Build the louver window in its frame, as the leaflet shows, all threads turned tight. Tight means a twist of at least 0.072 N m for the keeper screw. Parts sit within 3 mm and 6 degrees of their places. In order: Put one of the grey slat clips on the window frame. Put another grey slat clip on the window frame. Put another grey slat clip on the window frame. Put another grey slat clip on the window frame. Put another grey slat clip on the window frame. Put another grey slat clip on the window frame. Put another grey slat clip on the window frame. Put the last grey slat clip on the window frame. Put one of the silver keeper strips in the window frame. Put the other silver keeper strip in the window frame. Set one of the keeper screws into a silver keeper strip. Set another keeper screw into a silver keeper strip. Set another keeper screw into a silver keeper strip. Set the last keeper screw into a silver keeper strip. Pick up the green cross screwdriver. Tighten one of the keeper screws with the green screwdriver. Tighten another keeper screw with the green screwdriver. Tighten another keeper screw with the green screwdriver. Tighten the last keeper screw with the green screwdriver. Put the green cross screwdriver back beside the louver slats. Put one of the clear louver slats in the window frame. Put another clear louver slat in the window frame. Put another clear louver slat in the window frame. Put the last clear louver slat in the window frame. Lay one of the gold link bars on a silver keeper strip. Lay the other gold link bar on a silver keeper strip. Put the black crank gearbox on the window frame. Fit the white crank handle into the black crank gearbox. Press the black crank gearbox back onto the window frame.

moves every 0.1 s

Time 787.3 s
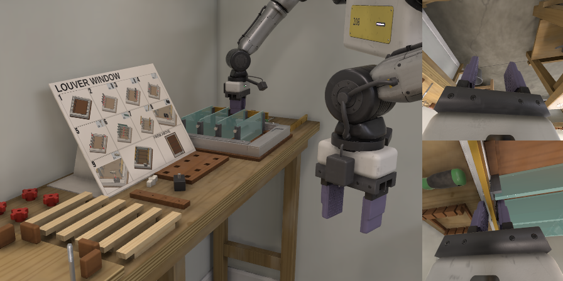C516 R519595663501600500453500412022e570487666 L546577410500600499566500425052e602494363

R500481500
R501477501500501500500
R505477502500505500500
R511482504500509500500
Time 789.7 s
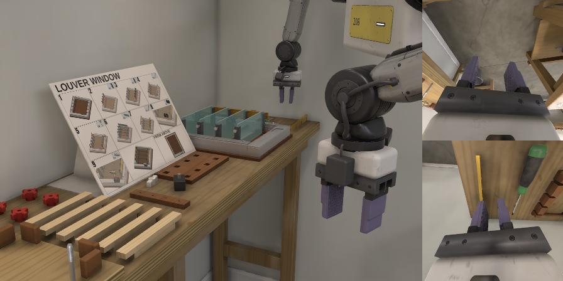C516 R564590679500600500404500527022e578465664 L546577410500600499566500425052e602494363

R520505507500516500500
R520509508500515500500
R518516509500511500500
R515524509500506500500
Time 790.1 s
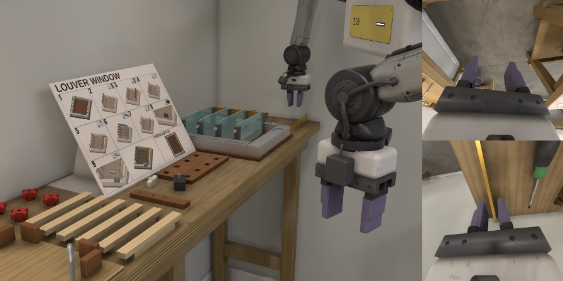C516 R573595683500600500411500545022e583469665 L546577410500600499566500425052e602494363

R512527507
R509527505
R505524504
R502520502
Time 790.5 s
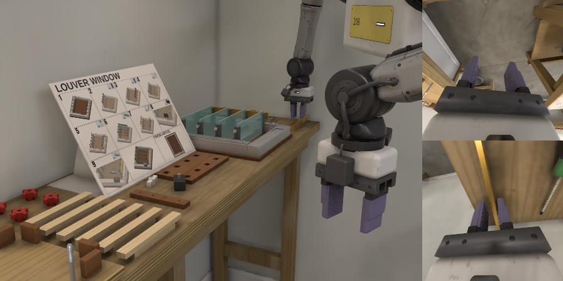C516 R576606685500600500411500546022e584480667 L546577410500600499566500425052e602494363

R501516501
R501514501
R500511500
R500507500
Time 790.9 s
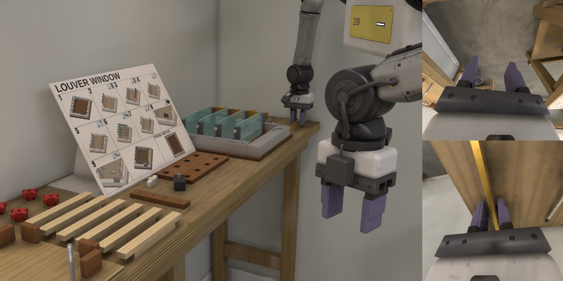C516 R576612685500600500411500546022e583486668 L546577410500600499566500425052e602494363

R500504500
hold
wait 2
R500500500500501500493
hold
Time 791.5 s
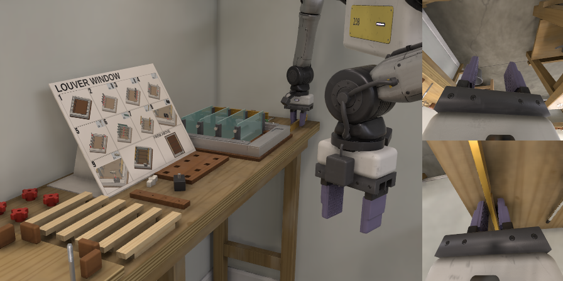C516 R576613685500600500411500546022e583487668 L546577410500600499566500425052e602494363

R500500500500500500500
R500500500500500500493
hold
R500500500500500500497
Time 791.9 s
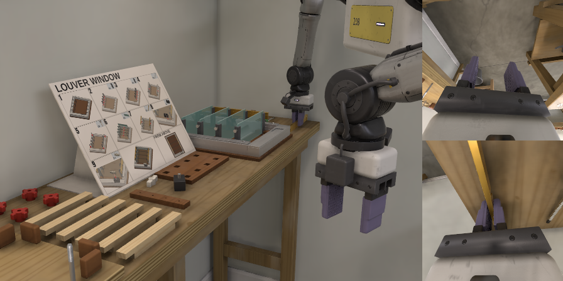C516 R576613685500600500411500546009e583487668 L546577410500600499566500425052e602494363

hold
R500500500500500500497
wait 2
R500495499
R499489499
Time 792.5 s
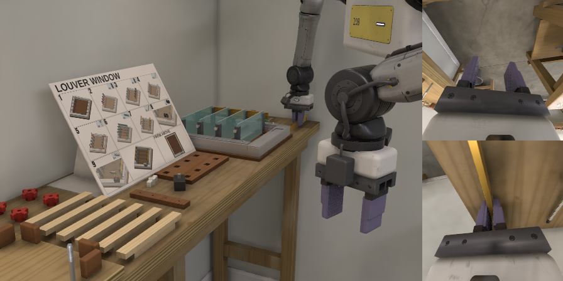C516 R576612685500600500411500546008e583486668 L546577410500600499566500425052e602494363

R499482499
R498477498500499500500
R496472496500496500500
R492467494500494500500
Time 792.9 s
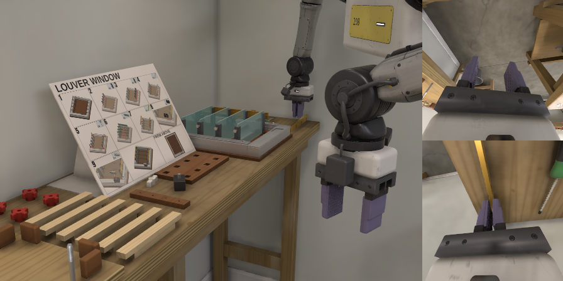C516 R575602684500600500410500544002e584477667 L546577410500600499566500425052e602494363

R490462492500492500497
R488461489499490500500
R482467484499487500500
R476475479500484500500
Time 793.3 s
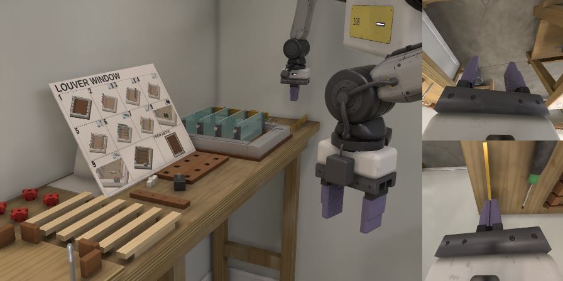C516 R570587679500600500405500530000e582461663 L546577410500600499566500425052e602494363

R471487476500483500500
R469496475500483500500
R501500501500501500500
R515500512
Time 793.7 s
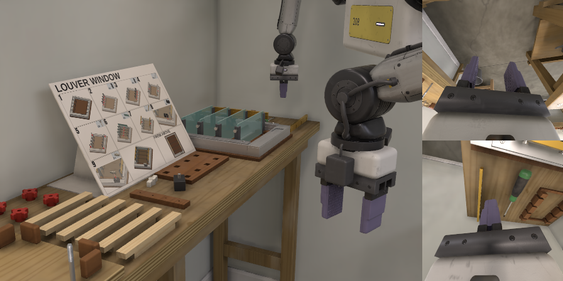C516 R561583673500600501401500514000e573457661 L546577409500600499566500425052e602494363

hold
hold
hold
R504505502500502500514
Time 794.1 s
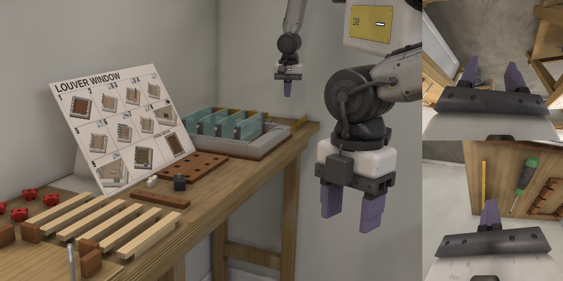C516 R564583674500600500402500518000e577457661 L546577410500600499566500425052e602494363

R506509505500504500509
R509514508500507500500
R514518512500509500515
R517521514500511500500
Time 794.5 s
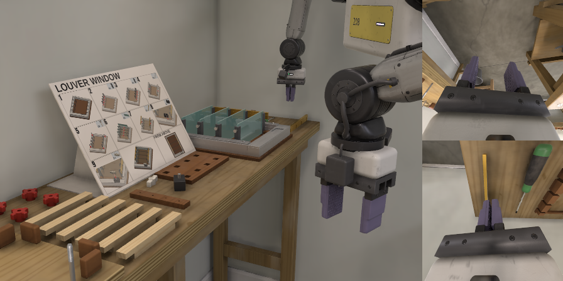C516 R568589678500600500404500528008e580463663 L546577410500600499566500425052e602494363

R518523514500511500513
R516524513500511500500
R513524512500509500511
R509523509501506500500
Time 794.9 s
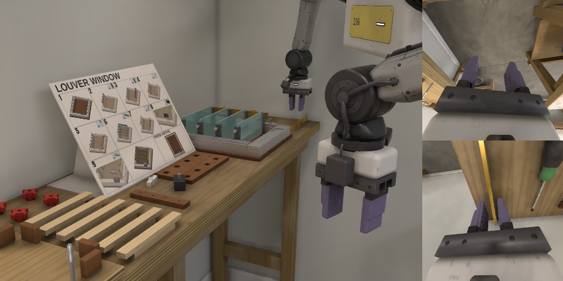C516 R574599684500600500409500542022e585474666 L546577410500600499566500425052e602494363

R506522505501504500500
R503521502
R501519501
R501515501500500500500
